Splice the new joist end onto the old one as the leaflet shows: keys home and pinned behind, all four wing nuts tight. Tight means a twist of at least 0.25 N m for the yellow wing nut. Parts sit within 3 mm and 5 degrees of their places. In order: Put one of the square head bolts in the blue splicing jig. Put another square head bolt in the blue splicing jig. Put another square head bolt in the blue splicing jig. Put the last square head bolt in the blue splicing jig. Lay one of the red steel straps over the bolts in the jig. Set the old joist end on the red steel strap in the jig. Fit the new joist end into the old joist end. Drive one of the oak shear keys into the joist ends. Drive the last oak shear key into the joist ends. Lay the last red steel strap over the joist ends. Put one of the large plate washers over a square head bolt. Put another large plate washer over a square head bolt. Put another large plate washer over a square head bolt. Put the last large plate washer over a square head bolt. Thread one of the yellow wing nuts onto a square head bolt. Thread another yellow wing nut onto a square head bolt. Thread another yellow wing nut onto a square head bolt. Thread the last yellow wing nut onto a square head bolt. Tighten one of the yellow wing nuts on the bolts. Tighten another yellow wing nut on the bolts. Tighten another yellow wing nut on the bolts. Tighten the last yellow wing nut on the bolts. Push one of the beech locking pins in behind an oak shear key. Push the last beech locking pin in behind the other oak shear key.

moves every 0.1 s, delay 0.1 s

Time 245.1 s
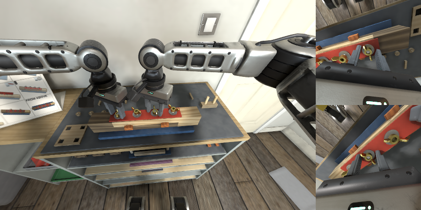C546 R495577316500600500409500541040e566522303 L460577314500600500409500541040e394515285 E500545

R501487500500498500500e500490499 L501487500500495500500e500491498
R502474500500492500500 L503476500500486500500e502485498
R504469499500476500500 L505477501500471500500e505486500
R506474500499459500500 L507486502500457500500e505489501
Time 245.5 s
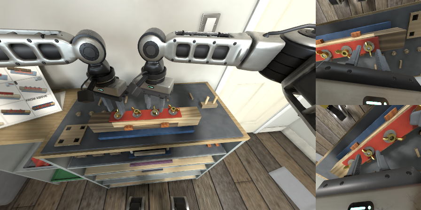C545 R496570316500600500405500532040e567519302 L461571314500600500404500527040e394512285 E500545

R507485502500450500500 L507492501500449500500e507490502
R507495501500448500500 L508496500500448500500e506491502
R508500501500447499500 L508497500500448500500e507492503
R508501502500447499500 L508497500500448500500e507491502
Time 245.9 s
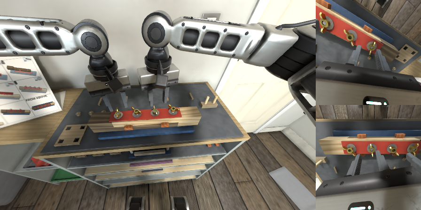C545 R499565316500600500408500461040e569517302 L464568314500600500410500456040e397507286 E500545

R508501502500447500500 L508497500500447500500e508490502
R508500502500446500500 L508498500500448500500e508490502
R508500501500446500500 L508498501500448500500e508490502
R508500500500447500500 L508498501500448500500e509491502
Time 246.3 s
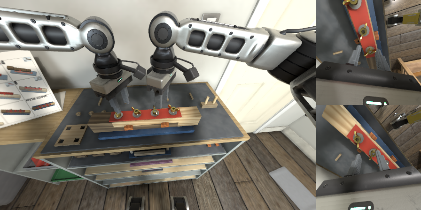C546 R503565317500600500464500407040e572519301 L467567314500600500467500406040e401503286 E500545

R508499500500447499500 L508498501500447500500e509490501
R508499501500447499500 L508498500500447500500e509489501
R508500501500447500500 L508498501500448500500e509489501
R509500501500447500500 L509499501500448500500e510489501
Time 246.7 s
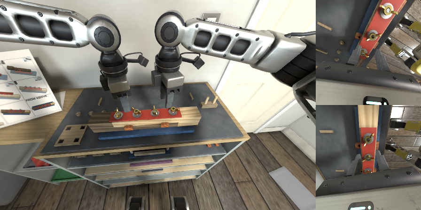C546 R506565317500600500540500409040e575521301 L471566314500600500543500410040e405499287 E500545

R509499502500447500500 L508499501500448500500e511489500
R507499502500447500500 L508498501500448500500e510488499
R507500501500447500500 L507497500500448499500e510488498
R508500501500447500500 L508498500500448499500e511487498
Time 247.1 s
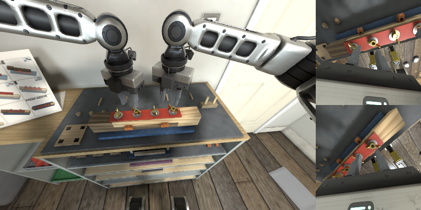C546 R509564318500600500593500464040e578523300 L474565315500600500594500466040e409494287 E500545

R508501501500447500500 L508499500500448500500e513487498
R508503501500450500500 L508501500500451500500e514488499
R506508501500463500500 L507506501500464500500e511493500
R503512501500477500500 L504510502500478500500
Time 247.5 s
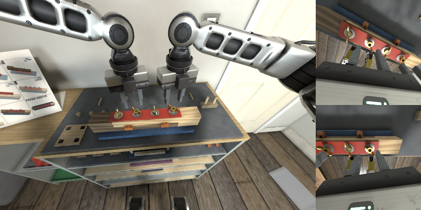C546 R513565318500600500593500537040e581525299 L477565315500600500593500537040e414488286 E500545

R501510500500489500500 L501509501500490500500
hold
hold
L500500499500500500500
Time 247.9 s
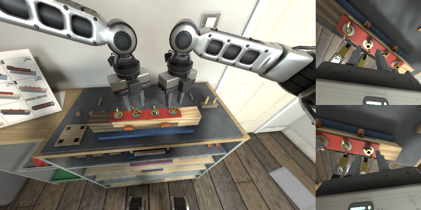C546 R513568318500600500587500550040e582527299 L478568315500600500587500550040e417488287 E500545

L500500500
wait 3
R501507500500499499500 L499508501
R502515500 L498516502
R501518500500499500500 L499519501
